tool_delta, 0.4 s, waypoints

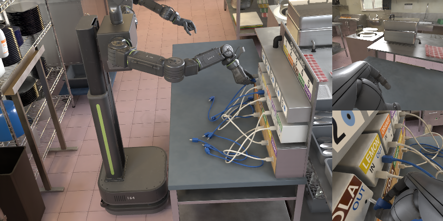R 341 983 1689, 73 63 26, -3 41 -91, 6, tips 15 25 105, 14 50 106, 6 38 53, -8 37 47, -18 35 43. L 81 950 2282, 41 76 -50, -78 0 -63, 17, tips 13 -19 104, 13 -60 105, 5 -37 62, -8 -34 56, -18 -33 50. Base. Camera 1178, -5 55 83, 100 9 0

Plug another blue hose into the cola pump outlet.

R500500500500500500494t501515495i501485495m500500500r500500500l500499500 L500500500500500500500t500500500i500501500m500500500r500500500l500500501 B500500500
